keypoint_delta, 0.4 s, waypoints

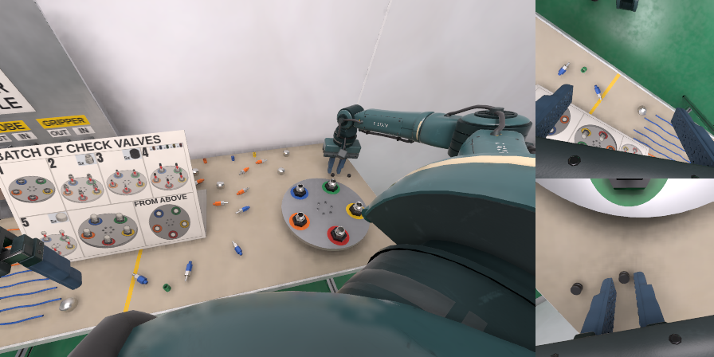R 243 500 552, 0 100 0, -100 0 9, 22. L -295 267 59, 0 100 0, -83 0 -56, 110. Base. Head -34 45. Camera 533, 0 70 71, 100 0 0

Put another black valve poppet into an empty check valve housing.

R501511502 B500500500
